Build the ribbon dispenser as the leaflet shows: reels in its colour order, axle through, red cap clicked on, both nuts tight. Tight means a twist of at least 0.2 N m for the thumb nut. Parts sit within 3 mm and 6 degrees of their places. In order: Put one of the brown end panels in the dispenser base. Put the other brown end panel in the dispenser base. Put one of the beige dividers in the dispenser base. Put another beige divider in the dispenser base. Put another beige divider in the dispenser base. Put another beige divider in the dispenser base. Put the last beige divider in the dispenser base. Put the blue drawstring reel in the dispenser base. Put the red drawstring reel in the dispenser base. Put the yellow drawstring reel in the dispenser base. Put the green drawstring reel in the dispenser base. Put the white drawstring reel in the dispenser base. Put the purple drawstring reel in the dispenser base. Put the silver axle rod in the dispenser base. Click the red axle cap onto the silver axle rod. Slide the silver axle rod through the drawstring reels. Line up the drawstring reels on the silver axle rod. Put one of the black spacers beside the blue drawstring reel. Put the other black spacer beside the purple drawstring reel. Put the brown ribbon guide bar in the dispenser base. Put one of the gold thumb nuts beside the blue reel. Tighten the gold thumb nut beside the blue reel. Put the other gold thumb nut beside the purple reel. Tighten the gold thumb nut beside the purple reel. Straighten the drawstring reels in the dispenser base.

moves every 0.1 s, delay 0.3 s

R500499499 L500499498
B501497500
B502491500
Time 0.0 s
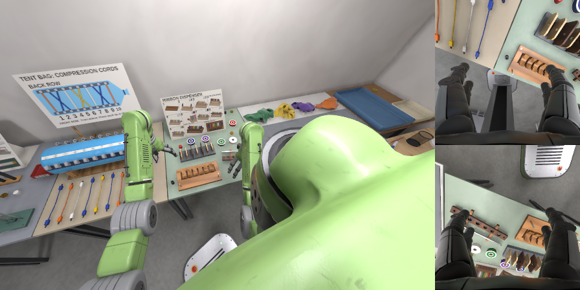C552 R535665346500600500422500438126t518426647i518574647m482574647r482426647e533629273 L433649345500600500578500562126t518574647i518426647m482426647r482574647e445612273 E461552

B504482500
B507472500
B509463499
B511457499
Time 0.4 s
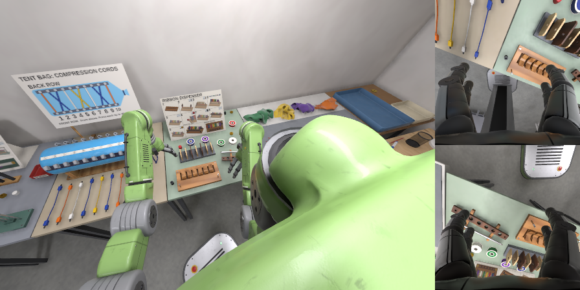C552 R535664347501600500422500438126t518426647i518574647m482574647r482426647e534629275 L434649345501600500578499562126t518574647i518426647m482426647r482574647e446612274 E461552

B512451499
R501500499 B513447499
B514444499
B514443499
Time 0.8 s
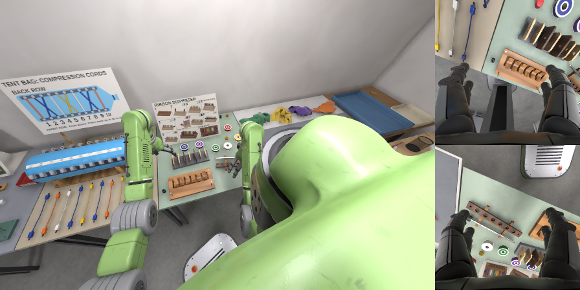C552 R535665346500600500422500438126t518426647i518574647m482574647r482426647e531629272 L433649345500600500578500562126t518574647i518426647m482426647r482574647e444612271 E461552

B514443500
B513445500
B512449499
B511454499
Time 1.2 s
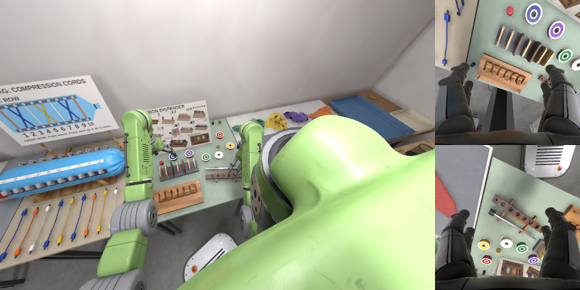C552 R535665346500600500422500438126t518426647i518574647m482574647r482426647e533629274 L433649345500600500578500562126t518574647i518426647m482426647r482574647e445612273 E461552

B510460499
B508467500
B506477500
B504486500
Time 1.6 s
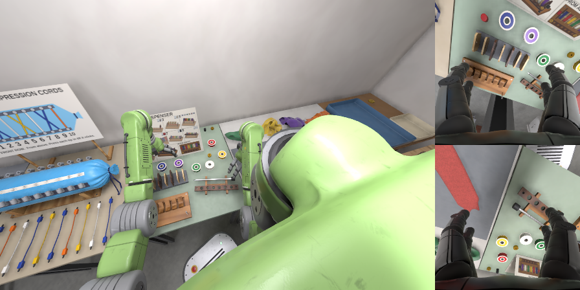C552 R534665345500600500422500438126t518426647i518574647m482574647r482426647e532629272 L432649344500600500578500562126t518574647i518426647m482426647r482574647e444612272 E461552

hold
hold
hold
hold
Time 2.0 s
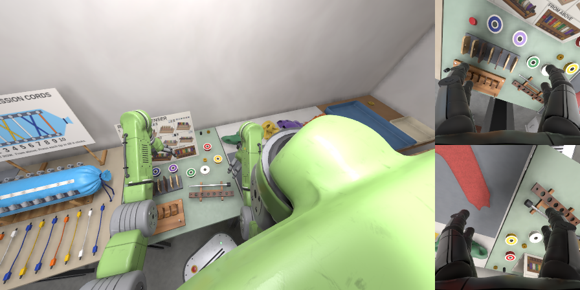C552 R534665345500600500422500438126t518426647i518574647m482574647r482426647e532629272 L432649344500600500578500562126t518574647i518426647m482426647r482574647e444612271 E461552

hold
hold
hold
hold
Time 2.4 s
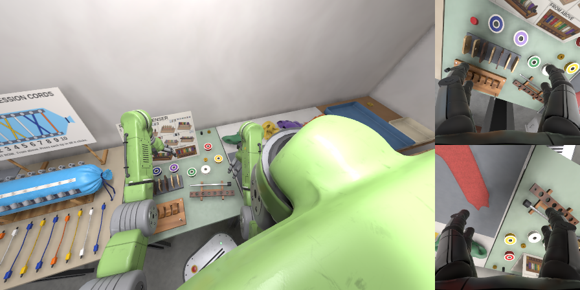C552 R535665346500600500422500438126t518426647i518574647m482574647r482426647e533629274 L433649345500600500578500562126t518574647i518426647m482426647r482574647e446612273 E461552

hold
hold
E510501
E535505
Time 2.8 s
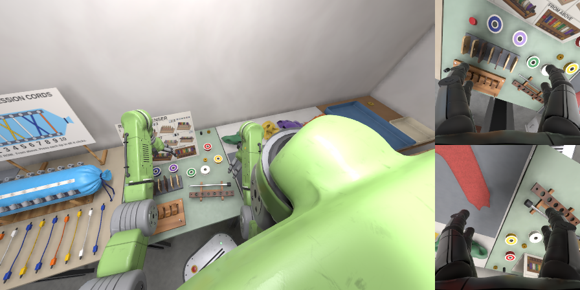C552 R535665346500600500422500438126t518426647i518574647m482574647r482426647e533629273 L433649344500600500578500562126t518574647i518426647m482426647r482574647e445612272 E461552

E569509
E599513
E614515
E611515
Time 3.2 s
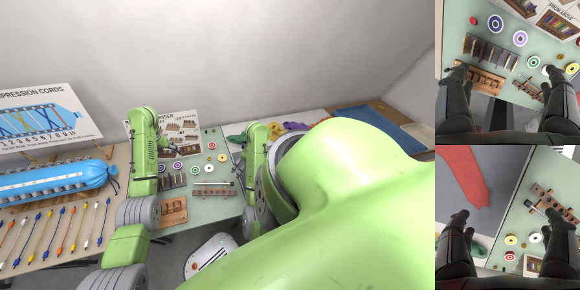C553 R548664341500600500415500448126t518426647i518574647m482574647r482426647e537628270 L447649352500600500585500552126t518574647i518426647m482426647r482574647e450611280 E468553

E589512
E555507
hold
hold
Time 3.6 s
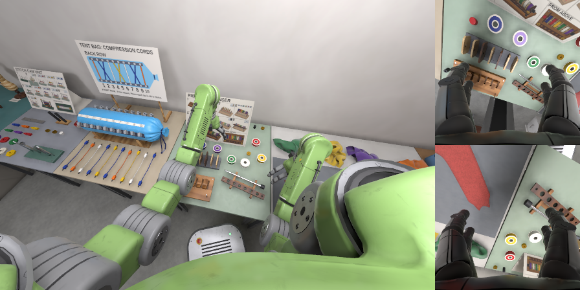C556 R588663314500600500401500487126t518426647i518574647m482574647r482426647e549628253 L500648365500600500599500513126t518574647i518426647m482426647r482574647e474611297 E492556

hold
hold
hold
hold
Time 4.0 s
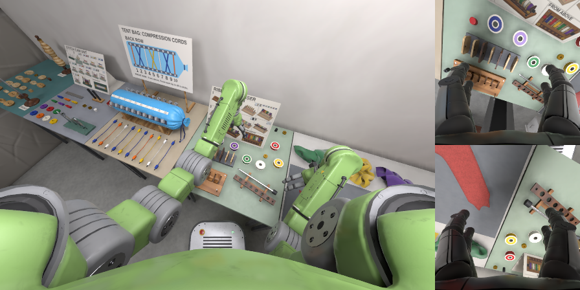C557 R598663301500600500400500501126t518426647i518574647m482574647r482426647e551627246 L518648364500600500600500499126t518574647i518426647m482426647r482574647e482610301 E500557

L496503499500502500500t500497500i500504500m500504500r500496500
L493507499500503500500t500494502i500509503m500509503r500491503
L489511499500504500500t500498500i500502500m500502500r500498500
L487513499500506500500t500495499i500504499m500504499r500496499
L485515499500507500500t500491499i500508499m500508499r500492499
L484516499500507500500t500490499i500510499m500510499r500490499
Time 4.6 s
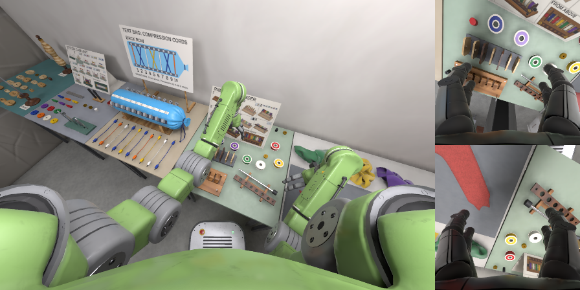C557 R598663301500600500400500501126t518426647i518574647m482574647r482426647e551627246 L516650365500600500600500495122t518570648i518432648m482432648r482568648e481612300 E500557

L485515499501507499500t500491500i500511500m500511500r500489500
L486515499501506500500t500493500i500511500m500511500r500489500
L486515500500506500500t500494500i500511500m500511500r500489500
L486516499500507500500t500494500i500511500m500511500r500489500
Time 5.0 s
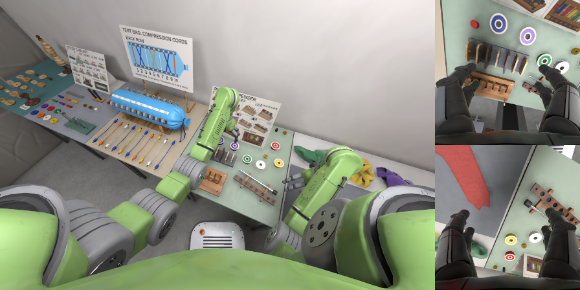C557 R598663301500600500400500501126t518426647i518574647m482574647r482426647e551627246 L510657365500600500599500485102t518559646i518441647m482441647r482559647e477617298 E500557

L486516500500507500500t500493500i500511500m500511500r500489500
L486516500500507500500t500492500i500511500m500511500r500489500
L486516499500507500500t500492500i500511500m500511500r500489500
L485515499501506500500t500492500i500512500m500512500r500488500
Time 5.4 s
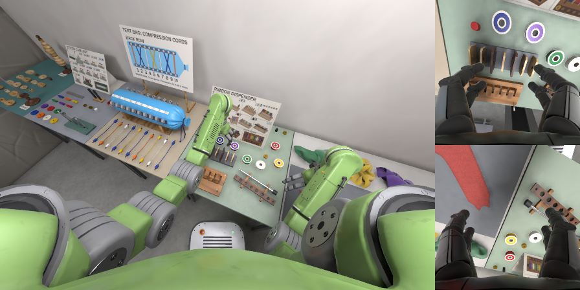C557 R598663301500600500400500501126t518426647i518574647m482574647r482426647e551627246 L505664365500600500597500476084t518553647i518453647m482453647r482547647e475620297 E500557

L485514499501506500500t500492500i500512500m500512500r500488500
L487512499500506500500t500490500i500512500m500512500r500488500
L490510499500505500500t500488500i500513500m500513500r500487500
L492507499500503500500t500488500i500506500m500506500r500494500
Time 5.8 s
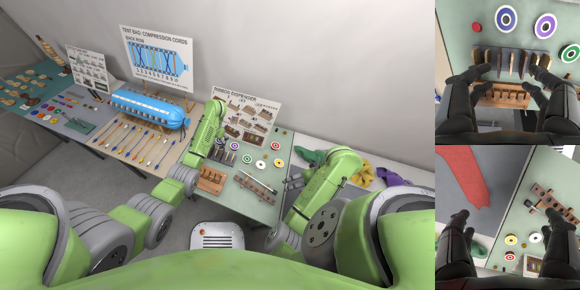C557 R598663301500600500400500501126t518426647i518574647m482574647r482426647e551627246 L499671365500600500594500467061t518543647i518466647m482466647r482534647e472623295 E500557

Lt500488500i500506500m500506500r500494500
Lt500488500
Lt500493498i500515496m500515496r500485496
Lt500499500i500502500m500502500r500498500
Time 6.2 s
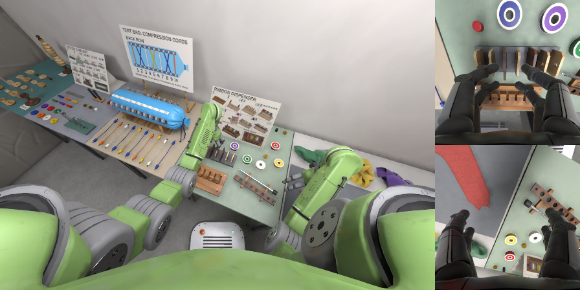C557 R598663301500600500400500501126t518426647i518574647m482574647r482426647e551627246 L495675365500600499592500461035t518529647i518478647m482478647r482522647e469625294 E500557

Lt500497500i500504499m500504499r500496499
Lt500499501i500494501m500494501r500506501
L499499499
hold
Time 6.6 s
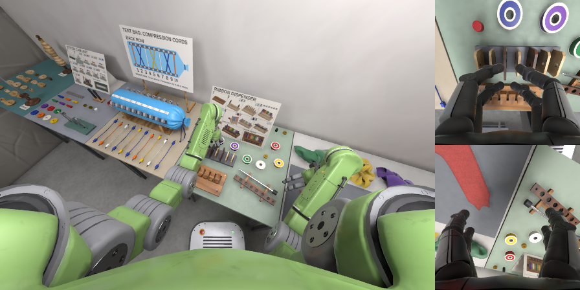C557 R598663301500600500400500501126t518426647i518574647m482574647r482426647e551627247 L495675365500600499592500461020t518521646i518486646m482486646r482514646e469625294 E500557

hold
hold
L497505499
L496511499
L496516500500499499500
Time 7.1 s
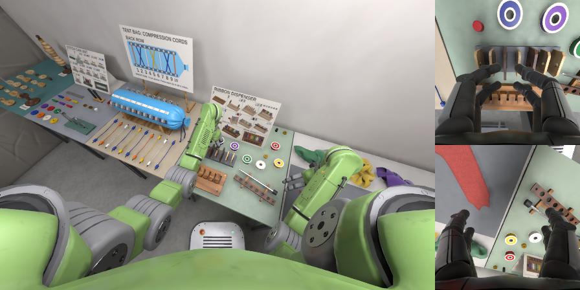C557 R598663301500600500400500501126t518426647i518574647m482574647r482426647e551627247 L495675365500600500592500461023t518519647i518481646m482481646r482519646e469625294 E500557

L496519501
L497519500
L498517499
L499512499501499500500
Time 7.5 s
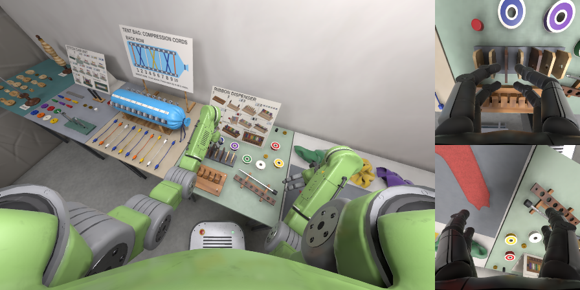C557 R598663302500600500400500501126t518426647i518574647m482574647r482426647e551627247 L494679366500600499592500461023t518519647i518481646m482481646r482519646e469626294 E500557

L499508499
L499503499
hold
hold
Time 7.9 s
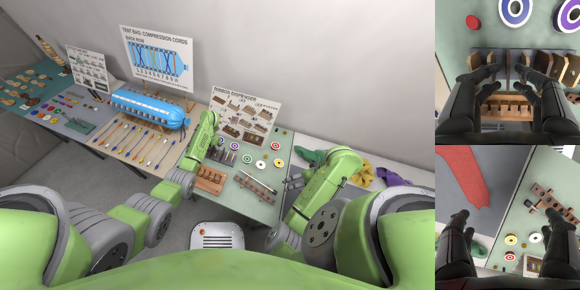C557 R598663301500600500400500501126t518426647i518574647m482574647r482426647e551627246 L494687366500600499593499462023t518519647i518481646m482481646r482519646e468627293 E500557

L500499499t500497500i500502500m500502500r500498500
L501499498t500497499i500503499m500503499r500497499
Lt500489496i500516494m500516494r500484494
Lt500496500i500503500m500503500r500497500
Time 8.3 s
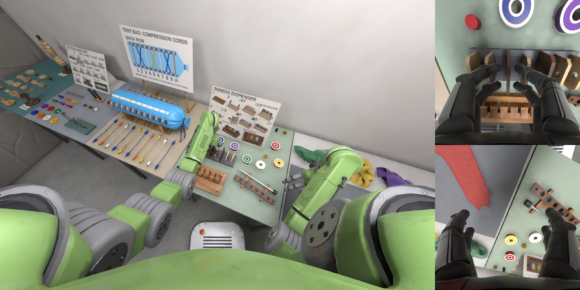C557 R598663301500600500400500501126t518426647i518574647m482574647r482426647e551627247 L494688366500600500593500462023t518519647i518481646m482481646r482519646e468628293 E500557

Li500501502m500501502r500499502
Lt500503501i500496502m500496502r500504502
Lt500490496i500515494m500515494r500485494
Lt500480490i500529484m500529484r500471484
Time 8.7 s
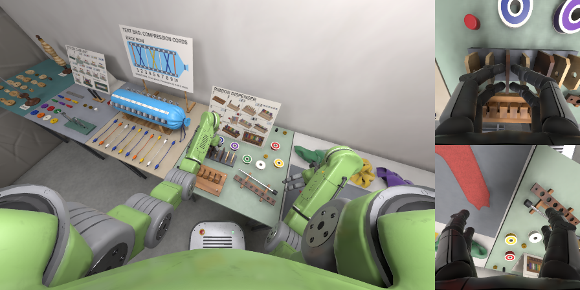C557 R598663301500600500400500501126t518426647i518574647m482574647r482426647e551627247 L494687366500600500593500462006t518511644i518490643m482490643r482510643e468628293 E500557

Lt500501500i500500501m500501500r500499500
Lt500495498i500509497m500509496r500490496
Lt500488494i500518490m500519490r500481490
Lt500483491i500524486m500525486r500475486
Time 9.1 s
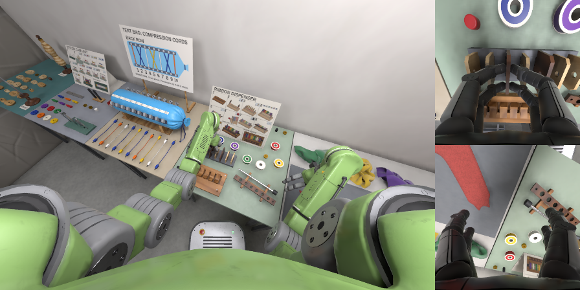C557 R598663301500600500400500501126t518426647i518574647m482574647r482426647e551627247 L494688366500600500593500462001t518509644i518492644m482492644r482508644e468628293 E500557

Lt500480488i500529481m500530481r500470480
Lt500479488i500529481r500469480
Lm500530481
hold
Li500530481
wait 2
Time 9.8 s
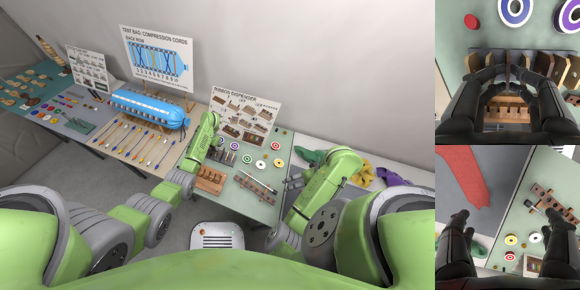C557 R598663301500600500400500501126t518426647i518574647m482574647r482426647e551627246 L494687366500600500593500462000t518508644i518493644m482492644r482508644e468628293 E500557

L499497499
L500494499
L500490499
L499487499
L498482498
L498477497
L496473496
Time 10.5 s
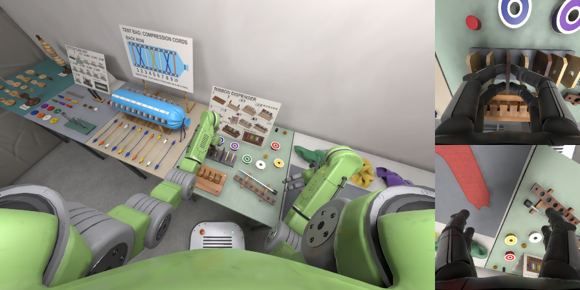C557 R598663301500600500400500501126t518426647i518574647m482574647r482426647e551627246 L494685366500600500593500462000t518508644i518493644m482492644r482508644e468628293 E500557

L493472493
L487478489
L480485485499501500500
L471492481
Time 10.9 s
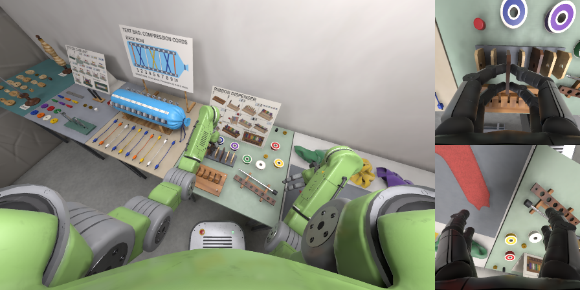C557 R598663301500600500400500501126t518426647i518574647m482574647r482426647e551627246 L493675364501600500593500462000t518508644i518493644m482492644r482508644e468626292 E500557

L465498478
L463500476
L463500476
L463500477499501501500
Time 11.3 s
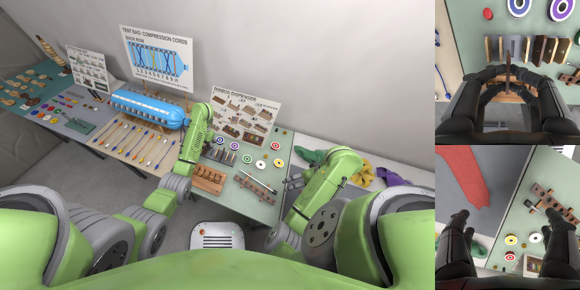C557 R598663301500600500400500501126t518426647i518574647m482574647r482426647e551627246 L485669359501600500592499462000t518508644i518493644m482493644r482508644e464627287 E500557

L464502478
L469506480
L476511482
L486516487500500500500
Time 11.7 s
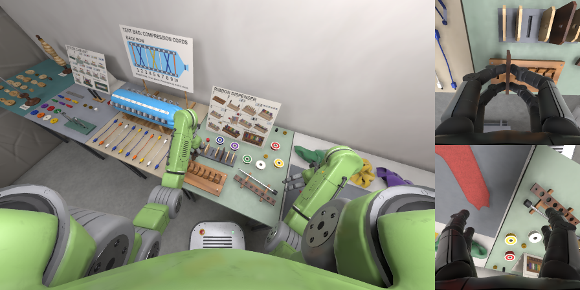C557 R599663302500600500400500501126t518426647i518574647m482574647r482426647e552627247 L468669349501600500592499461000t518508644i518493644m482493644r482508644e456630275 E500557

L494519492
L497516495
L498511497
L499506498
